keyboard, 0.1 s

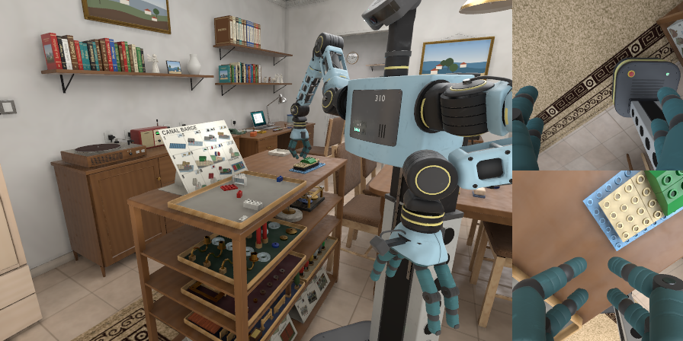R 207 320 1382, 1 100 0, 96 -1 27, 20, tips 18 -18 131, 19 18 131, -19 18 131, -19 -18 131. L 263 352 425, 0 100 0, -31 0 95, 112, tips 19 66 131, 19 -66 131, -19 -66 131, -19 66 131. Base. Camera 421, 0 27 96, 100 2 0

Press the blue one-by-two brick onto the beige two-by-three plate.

R> a9 f1 s11 e4 z6 thumb 0 -1 0 index 0 1 0 ring 0 -1 0
